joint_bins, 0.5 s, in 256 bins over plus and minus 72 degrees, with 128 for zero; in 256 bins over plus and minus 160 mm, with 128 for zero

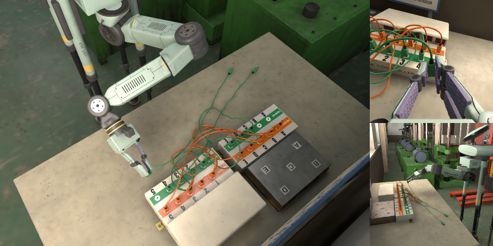R joints -25 108 95 124 -42 -93 62, 759 -224 131, 88 6 -47, 16 -97 16, 13. Torso joints 619. Base. Camera 1114 -344 1009, -41 32 -86, 60 80 1

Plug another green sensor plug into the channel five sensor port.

135 129 150 121 161 135 132 1 128 128 128 128
